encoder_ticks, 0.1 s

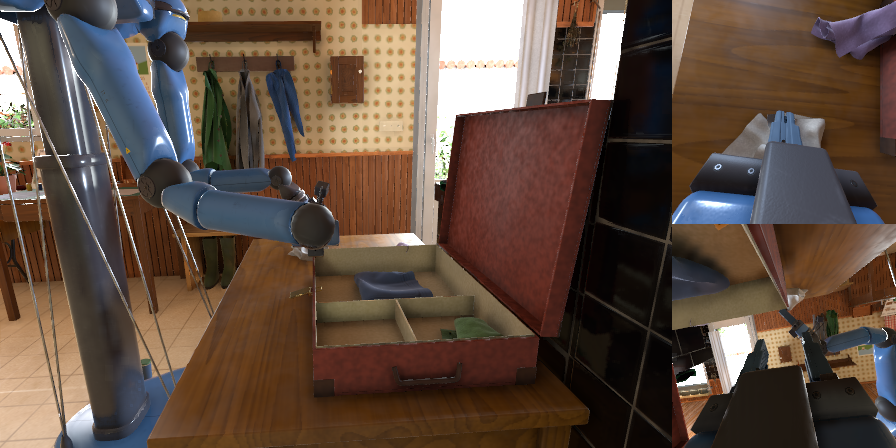R joints 25 18 68 65 -109 77, 504 -200 149, 2 93 -38, -100 3 0, 50. L joints -13 -5 99 -7 -59 11, 525 139 67, 58 -3 -81, -5 -100 0, 2. Torso joints 705. Base. Camera 505 -1019 388, 5 97 -24, 100 -6 -2
2327,2250,2819,2783,803,2919,50,1905,1986,3177,1973,1381,2176,2,705,0,0,2048

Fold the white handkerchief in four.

2327,2251,2819,2783,803,2919,50,1903,1970,3244,1977,1348,2169,0,705,0,0,2048
